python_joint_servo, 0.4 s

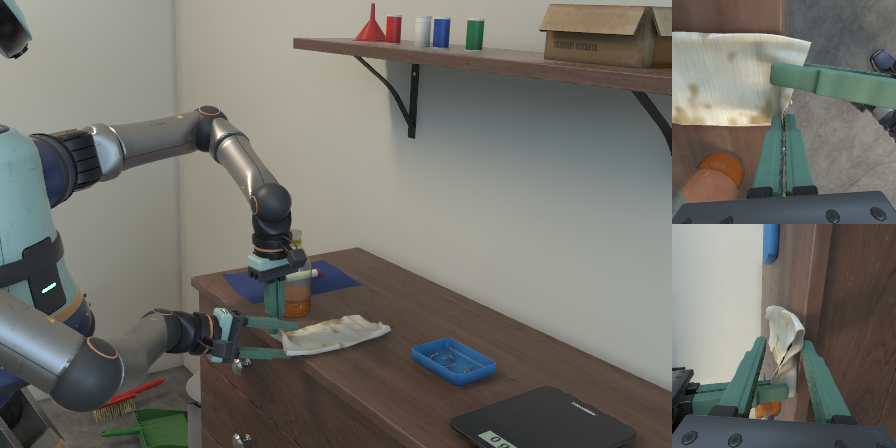R joints 56 -8 -104 83 -23 -59 4, 432 243 25, 76 61 -25, -19 -16 -97, 40. L joints 103 61 -117 114 -94 74 13, 399 289 28, 3 4 -100, -63 -77 -5, 3. Torso joints 305. Camera 727 -935 581, -17 95 -28, 98 19 3
right.servo_j([0.979, -0.140, -1.821, 1.455, -0.400, -1.027, 0.075])
right.gripper.move(0.040)
left.servo_j([1.800, 1.064, -2.047, 1.991, -1.635, 1.286, 0.233])
left.gripper.move(0.003)
torso.move(0.305)

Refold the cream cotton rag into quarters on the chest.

right.servo_j([0.972, -0.137, -1.825, 1.452, -0.411, -1.023, 0.081])
right.gripper.move(0.000)
left.servo_j([1.800, 1.065, -2.047, 1.990, -1.633, 1.286, 0.232])
left.gripper.move(0.000)
